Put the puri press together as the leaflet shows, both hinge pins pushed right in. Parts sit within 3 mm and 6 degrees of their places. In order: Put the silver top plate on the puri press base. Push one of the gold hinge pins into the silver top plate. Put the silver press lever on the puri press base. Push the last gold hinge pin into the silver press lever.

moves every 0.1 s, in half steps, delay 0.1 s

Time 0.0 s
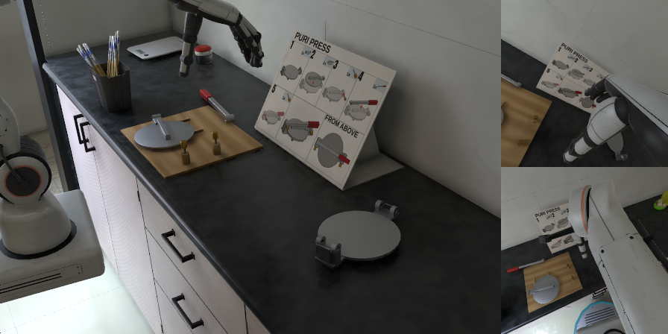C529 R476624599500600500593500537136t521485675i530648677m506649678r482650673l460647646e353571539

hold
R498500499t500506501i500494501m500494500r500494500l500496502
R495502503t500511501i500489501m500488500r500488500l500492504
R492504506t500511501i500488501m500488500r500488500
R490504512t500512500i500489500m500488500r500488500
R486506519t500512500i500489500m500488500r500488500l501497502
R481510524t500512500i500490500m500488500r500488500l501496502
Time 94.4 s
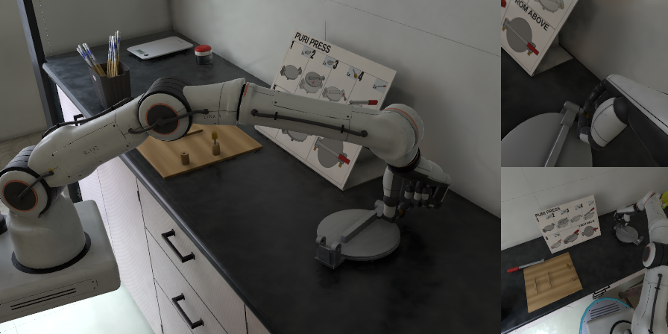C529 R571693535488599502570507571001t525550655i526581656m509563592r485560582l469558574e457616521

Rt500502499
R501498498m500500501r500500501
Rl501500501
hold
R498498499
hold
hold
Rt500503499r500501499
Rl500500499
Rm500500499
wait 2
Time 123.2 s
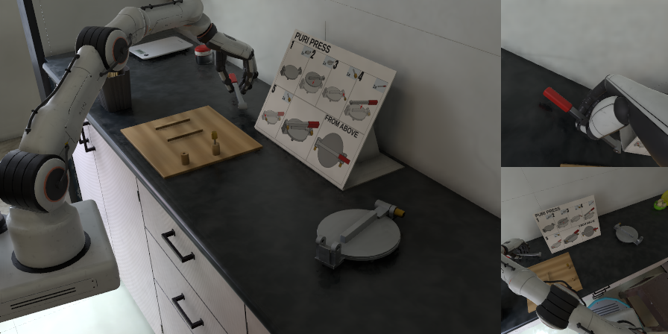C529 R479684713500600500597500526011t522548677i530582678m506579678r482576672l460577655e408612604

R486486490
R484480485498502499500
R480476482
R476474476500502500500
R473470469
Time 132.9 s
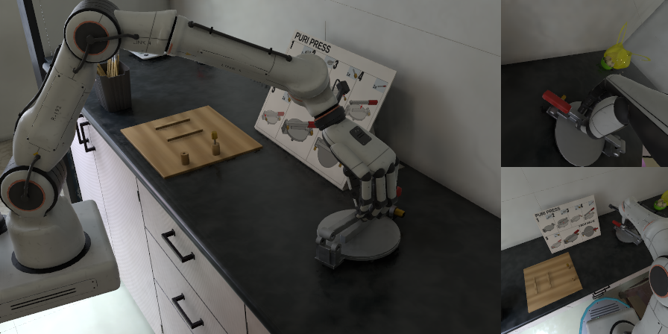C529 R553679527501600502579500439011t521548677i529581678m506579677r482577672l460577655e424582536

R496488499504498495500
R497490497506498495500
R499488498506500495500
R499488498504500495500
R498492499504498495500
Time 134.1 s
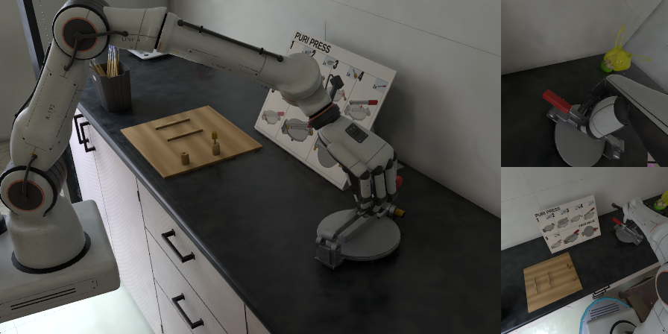C529 R553676527507600507580499440011t521547677i529581678m506579677r482577672l460577655e421580535

hold
R498502499
R498502499
R498504499
R498502499
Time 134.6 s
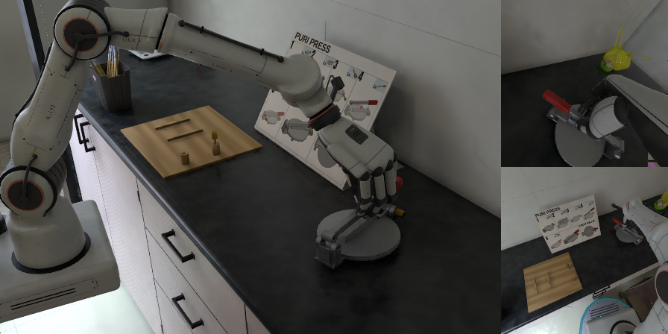C529 R553677527507600507579499439011t521547677i529581678m506579677r482577672l460577655e421580535

R498504499
R498504499
hold
hold
hold
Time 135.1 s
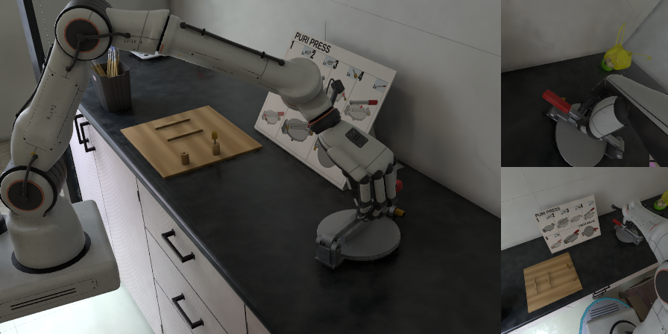C529 R553678527507600507579499439011t521547677i529581678m506579677r482577672l460577655e422580535

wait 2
R498498499
R498500499
R498502501
R498502501
R498500499498500501500
R498500499
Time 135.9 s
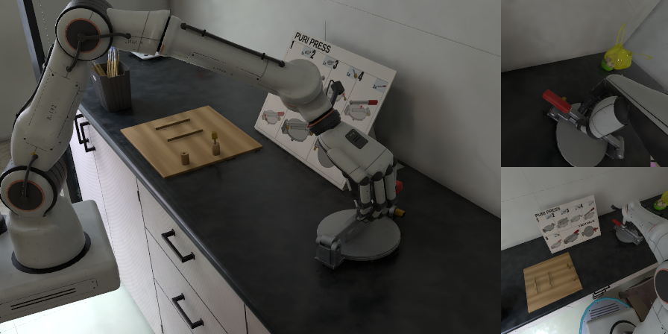C529 R553679527506600506579499439011t521547677i529581678m506579677r482577672l460577655e422580535

R498502499
R498502499
R498502499
hold
R498500499
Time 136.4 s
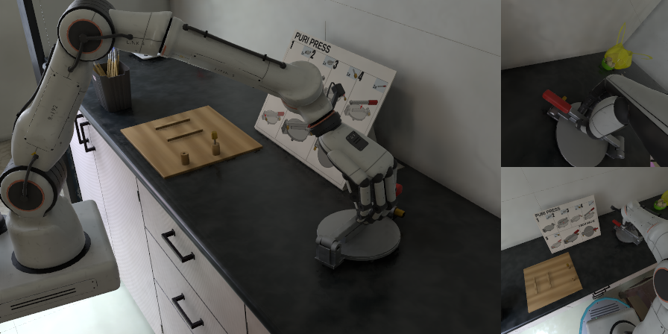C529 R553681527506600505579499439011t521547677i529581678m506579677r482577672l460577655e423581535

R498500499
hold
R498500501
R498498501499500502500
hold
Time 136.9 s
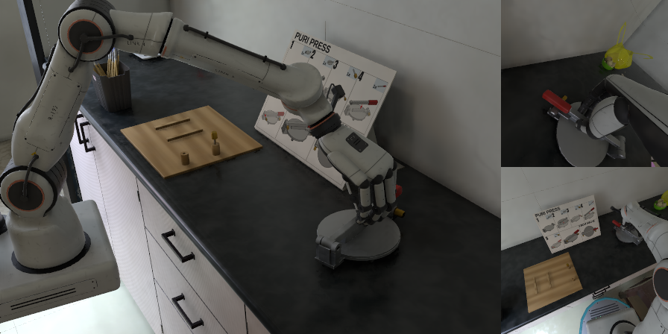C529 R553681527505600505579499439011t521547677i529581678m506579677r482577672l460577655e423581535

R498496499
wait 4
R496498499
R497498497
R497498497
hold
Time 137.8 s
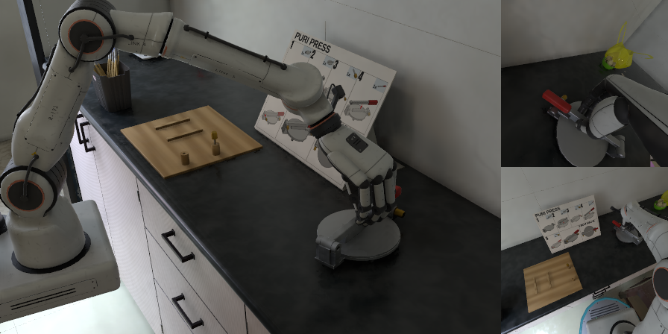C529 R552681527505600505579499439011t521548677i529581678m506579677r482577672l460577655e423581535

R496498499
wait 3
Rt499508498i500496499m500498499r500499499
Rt500499500i500499500m500499500r500499500
Ri500501500m500501500r500501500l500501500
R498500499t500499500i500502500m500502500r500502500l500502500
Rt500499500i500503500m500503500r500503500l500503500
Rt500498500i500503500m500503500r500503500l500504500
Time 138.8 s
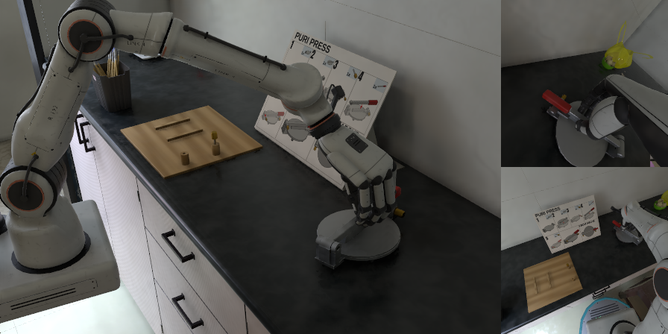C529 R552682527505600505579499439016t521545677i530583678m506581678r482579672l460579655e423581535

Rt500492499i500508500m500510500r500510500l500508500
Rt500494499i500508500m500510500r500511500l500514500
Rt500497500r500511500l501513500
Rt500501500
hold
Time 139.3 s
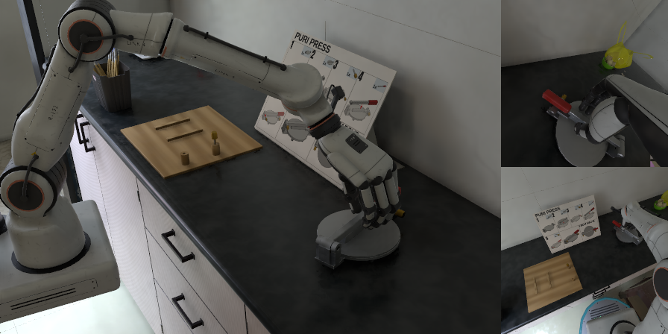C529 R552682527505600505579499439031t521539677i530592678m505592678r482592672l461595655e423581535

hold
R498490499
R498480499t500499500i500501500m500501500r500501500l500501500
R498466499
R498454501t500498500i500503500m500503500r500502500l500503500
R494448505498498499500t500498500r500502500
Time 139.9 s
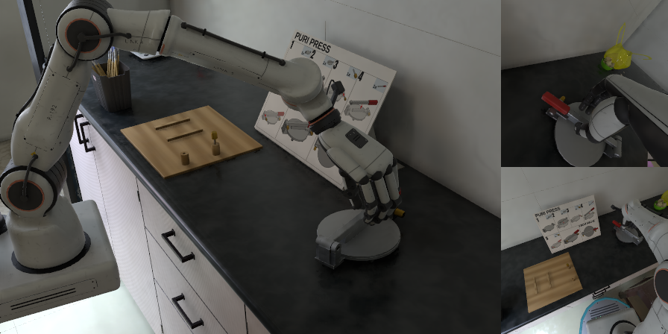C529 R552675527505600505579499439032t521540676i530593678m505593678r482594672l461597655e421580535

R490450507498496501500t500498500i500503500m500503500r500502500l500503500
R483458514494494505500t500497500i500503500m500503500r500503500l500503500
R477470521492490506500
R474478524490488507500t500496500i500503500m500503500r500504500l500503500
R473482521490488507500
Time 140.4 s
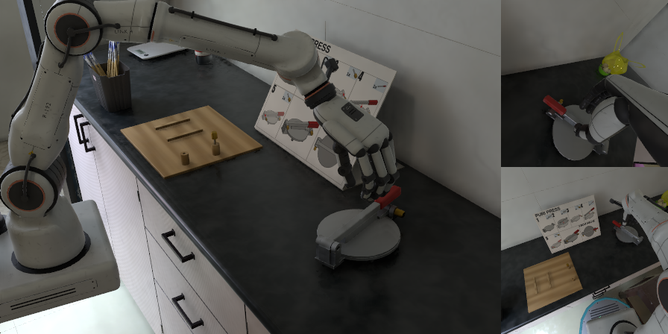C529 R548666530502600500583498444040t521536676i530597678m505597678r482598672l461601655e416577536

R475484522491490508500t501496500i500503500m500503500r500504500l500504500
R476486520492490506500r500502500
R482490513494492505500t500496500i500504500m500504500r500503500l500504500
R487494509497496503500t500497500
hold
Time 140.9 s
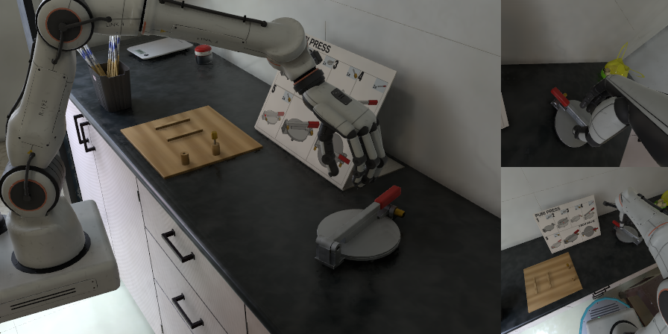C529 R542662535497600492588499452051t521530676i530603678m505603678r482603672l461606655e412576538

hold
hold
hold
Rt500495501i499507501m500494497r501499500
Rt500482503i497521503m501476482r501484493l501491498
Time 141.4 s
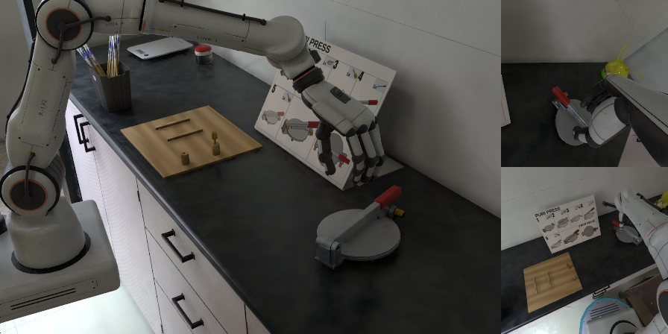C529 R542662535497600492588499452053t521529677i530605678m505602677r482603672l461607655e412576538

Rt500466501i494531501m502460454r503458465l505468486
Rt500464498i493536496m503468441r503455437l510449456
Rt500473496m502485451r503475440l507462441
Rm501497479r501495459l503484447
Rm500499492l500499476
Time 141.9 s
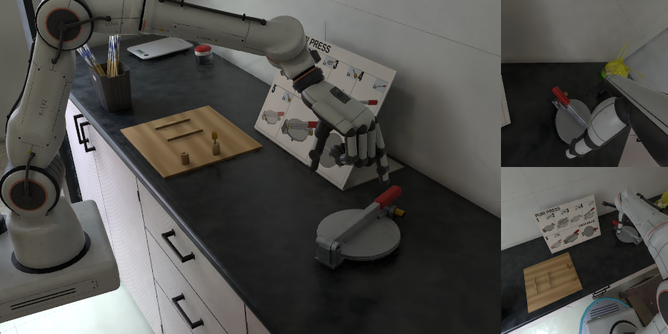C529 R542662535497600492588499452097t521486676i522647676m509562610r486557602l470554595e412576538

R498498499m500500496l501500495
Rr500500498l501500497
Rr500501498l501500497
hold
Rl500501499
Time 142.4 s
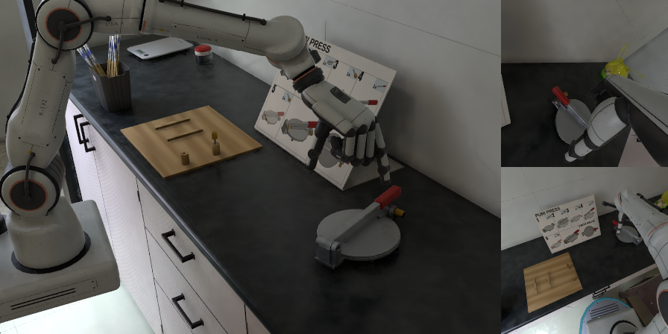C529 R542662535497600492588499452099t521485675i522648676m508562606r486557594l470555585e412576538

Rl500501499
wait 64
R496498501499498502500t500510501i499488502
R494498505t500516501i499482502
R492498512498496501500t500515501i500483501
R488500519496494501500t500512500i500488500
R486502525493492502500t500513500i500488500
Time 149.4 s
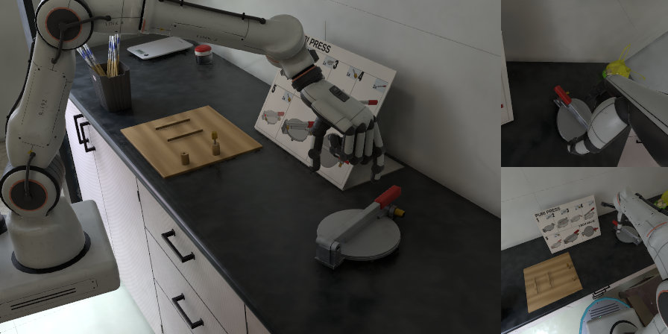C529 R541662538495599490589500455071t521502677i521628678m508562606r486557594l470555585e412576538

R483502530493490504500t500514500i500487500
R479502538490490505500t500513500i500488498
R475502543488488505500t500510498i500488489
R472504548488486507500t500509493i501487481
R469504549488484507500t501510485i503489482
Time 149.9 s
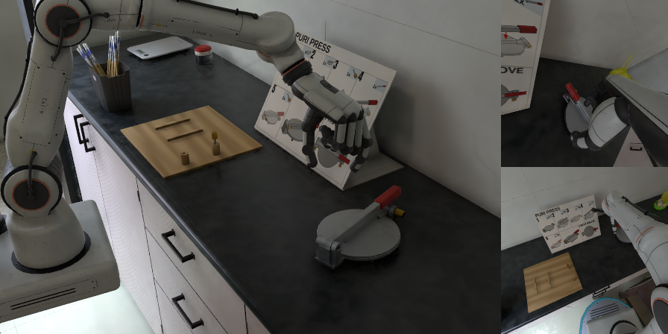C529 R535664548492598479594500465041t521522674i521605667m508562606r486557594l470555585e410575542

R469504549486484506500t501508485i503490490
R468504547486484506500t500503492i502490497
R466504546486484506500t501505491i500494499
R465502548486484504500t502510494i500496500
R465500548486484504500t502511495
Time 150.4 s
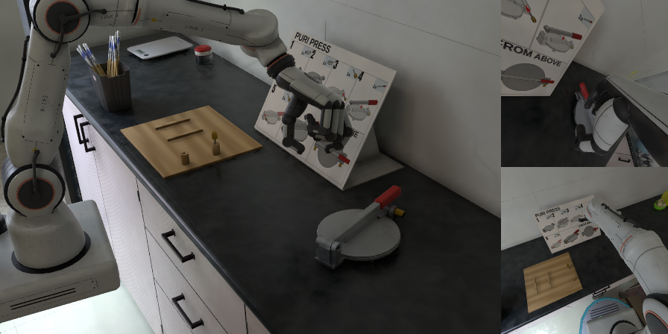C529 R526664561493593464598500480022t523534656i524593657m509561606r486557594l470555585e406574545

R464502546486484504500t500500502i500499500
R464500544486484504500t500499499i501496498m500501499r500500499l500500499
R463500541484484504500t500500499i500499499m500501500r500500501l501500500
R464500544484484504500t500502498i500499500l501500500
R465500542485484502500t500505498i500496499m500500499r500500499l500500498
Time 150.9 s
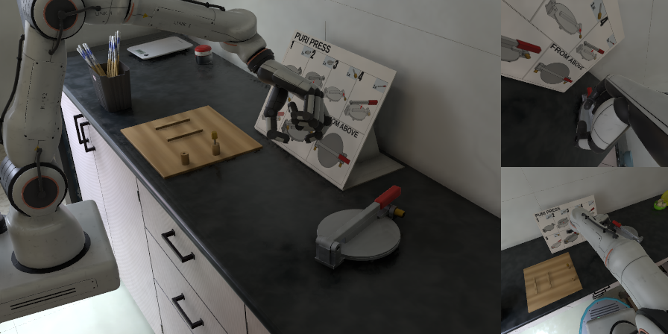C529 R516665575498586448600501497017t524538654i525592656m509562605r486557594l470555585e403574549

R463500541485482502500t501503500i500500501m500500501r500499500l499500500
R461498541485482502500i500498500m500499500r500500499l500500499
R461498541485484500500t501501501i500502501m500500501r500500501l501500501
R462500539484484499500
R462500537484484499500t500501500
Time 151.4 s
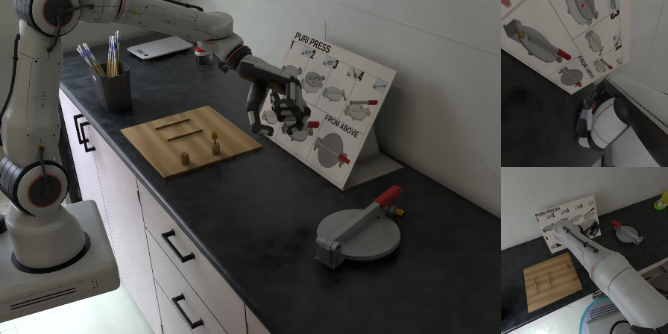C529 R508664585507577437599501512014t525541654i525591657m509561605r486557594l470555584e399574552

R462500537484482499500
R462500537486482498500
R460500536487484496500
R461500535487484496500
R461500535485482496500
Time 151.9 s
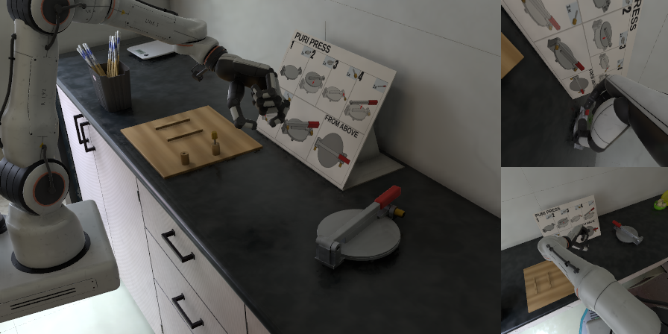C529 R497664596522566428595501530014t525542654i525591657m509562605r486557594l470555585e395573554

R461500535485482496500
R461502535487482496500
R461504535487482494500
R460504530487484494500
R460506530487482494500
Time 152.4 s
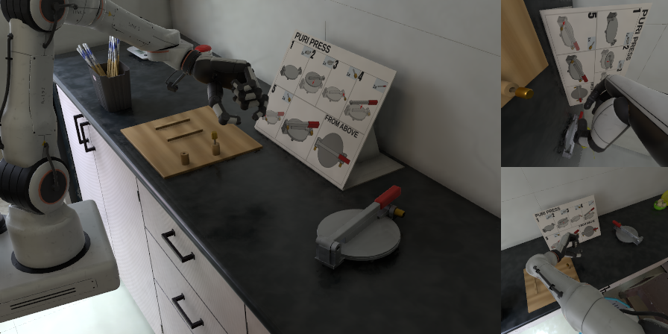C529 R488664606538555425589500545014t525542654i525591657m509562605r486557594l470555585e392573557

R462506531489482495500
R462506531490482493500
R460510530490482493500
R460512530490482493500
R460516530490482491500
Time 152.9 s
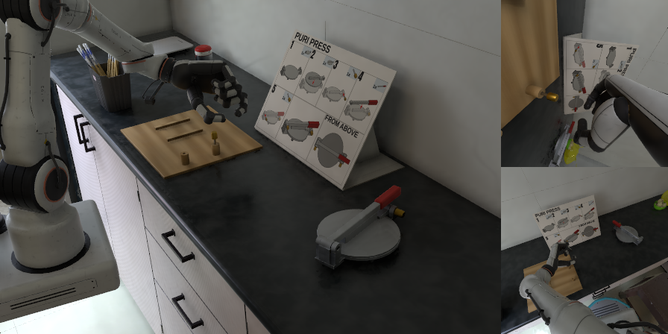C529 R477666616556542429578500562014t525542654i525591657m509562605r486557594l470555585e389574559

R465520529492482491500
R468524524491484493500
R474526518493488496500
R478530512497490497500
R485528508499494498500
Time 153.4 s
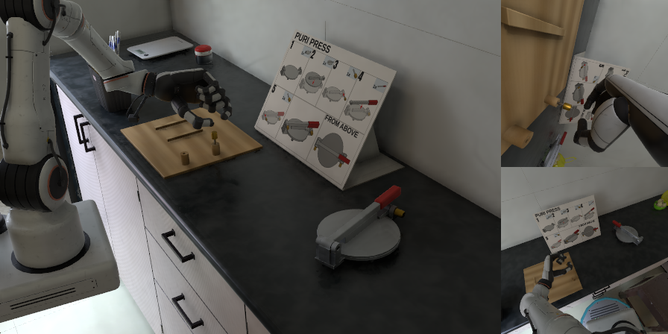C529 R470672623567535434570499571014t525542654i525591657m509562605r486557594l470555585e387576565

R491528504498496499500
R496520501
R499512498
hold
hold
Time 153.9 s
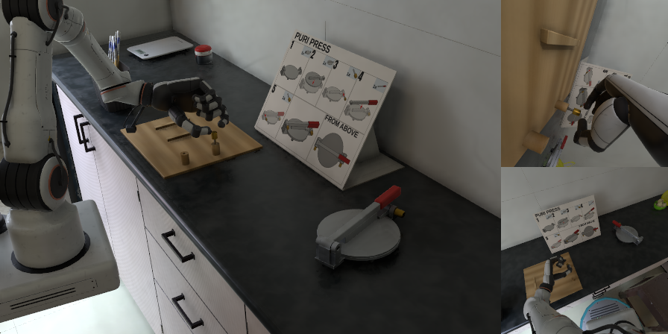C529 R469677623568534435569500573014t525542654i525591657m509562605r486557594l470555585e387577568

R499498498
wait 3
R501498496
R503498497
hold
R501500498
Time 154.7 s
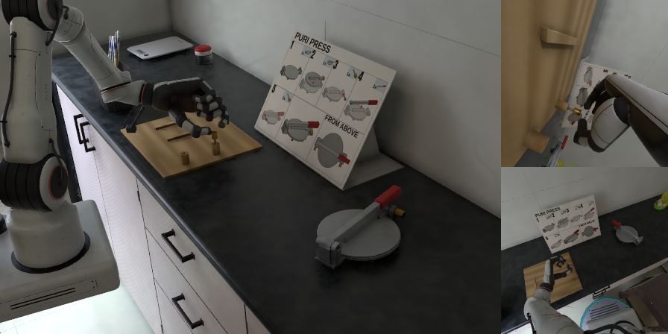C529 R469677623568534435569500573014t525542654i525591657m509562605r486557594l470555585e387577568

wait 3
R499500498
R499504498
R501508498
R501510498
R499510498
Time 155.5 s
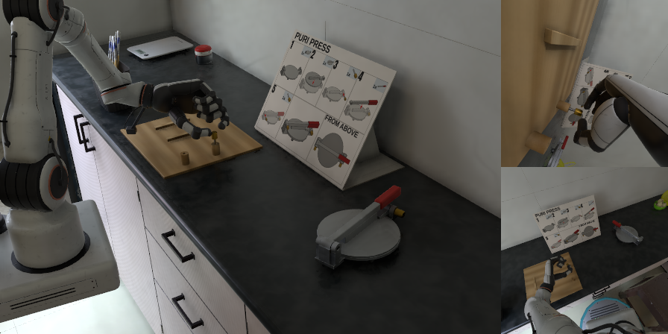C529 R469679623568534435569500573014t525542654i525591657m509562605r486557594l470555585e387577569

R499510498
R499510498
R501510498
R501506498
hold
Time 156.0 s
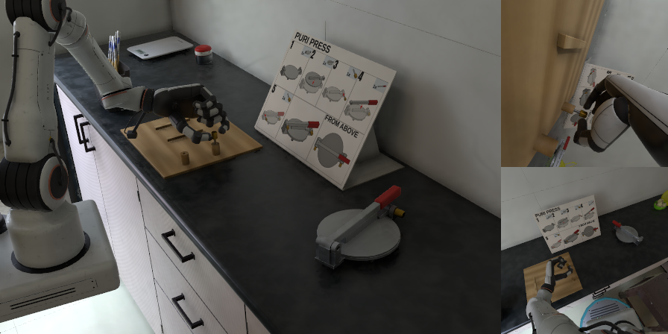C529 R469682623568534435569500573014t525542654i525591657m509562605r486557594l470555585e388578572

hold
R499500496t500502500i500498500
R499502496i500497499m500500499r500500499l500500499
Rm500501500r499500500l500500501
Rt500504500i501495500r499500500l500500501
Ri500495500m500500501r500500501
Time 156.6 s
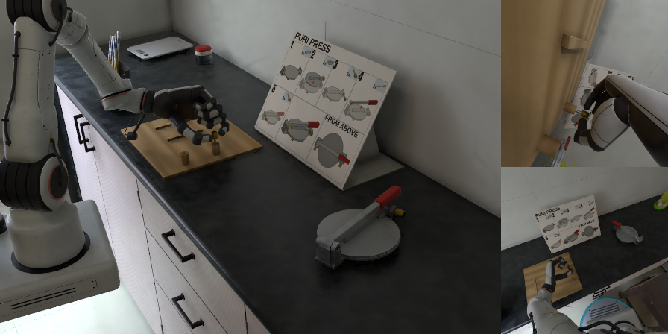C529 R469683623568534435569500573011t525544654i525589656m509562605r486557594l470555585e388578572

hold
Rt500503500i500495500
Ri501495500l500500499
Rt500503500i501495500
Rt500499500i500499500
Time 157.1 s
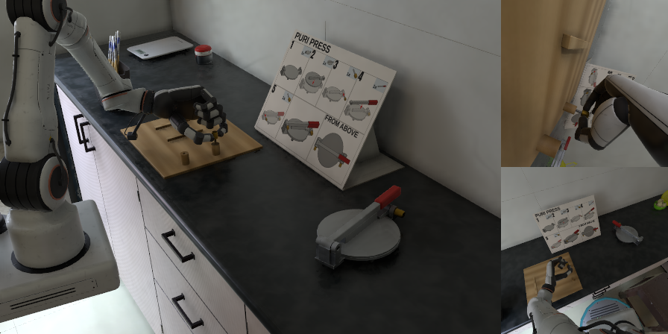C529 R469683623568534435569500573003t525548655i526582657m509561605r486557594l469555585e388578572

Rt500501498i500498498m500500498r500500498l501500498
Rt500503498i500497498m500499495r500500496l501501496
Rt500505498i500496498r500500496
Rt500504499m500500495r500500496l501501496
Rm500500495r500500496l501501497
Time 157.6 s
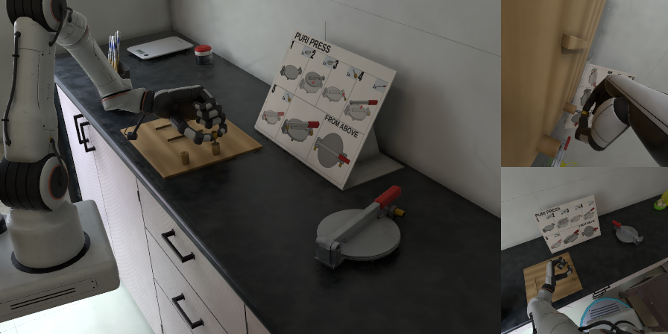C529 R469683623568534435569500573001t525549654i526581656m509561601r486557590l470556581e388578572

Rr500500496l501501497
Rm500500496r500501496l500501497
Rm500501496r500501496l500501497
hold
R499496498m500501497r499501497l500501498
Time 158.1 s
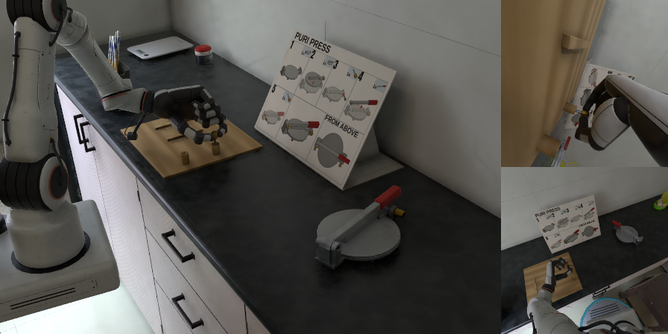C529 R469683623568534435569500573002t525549654i526581656m509562594r486558584l470558576e388578572

R499494498
R501488498m500501499r499502498
R501484498
R499480498
R499480498
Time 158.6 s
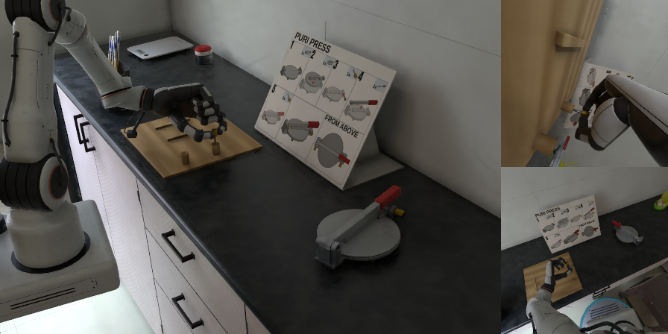C529 R469680623568534435569500573002t525549654i526581656m509563591r485559582l469559574e387577569

R499480498
R501480498
R500480500
R501480498
R499482498
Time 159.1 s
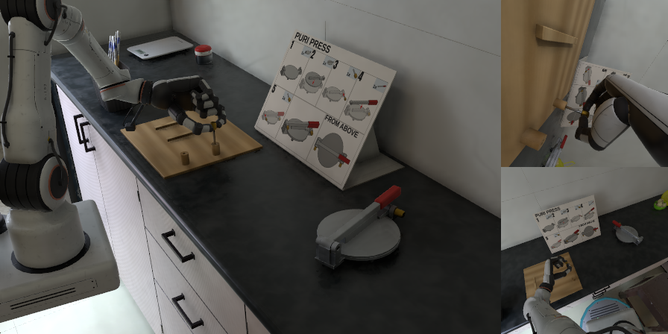C529 R469675623568534435569500573002t525549654i526581656m509563591r485560582l469559574e387576566

R499482498
R501486498
R501492498
R501496498501500498500
hold
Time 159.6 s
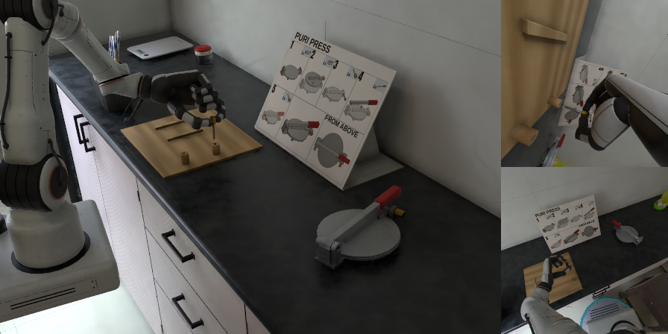C529 R469672623569534435569500573002t525549654i526581656m509563591r485560582l469559574e386575564

hold
R501494498
R501490496501500502500
R502484492
R505478489503500505500
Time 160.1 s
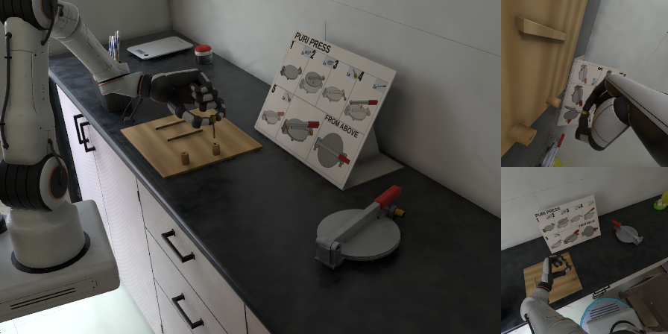C529 R469670622568534436569500573002t525549654i526581656m509563592r485560582l469559574e386574562

R508476486504502509500
R512474481502502513500
R517476478501502517500
R522476473503504520500
R526478468504506522500
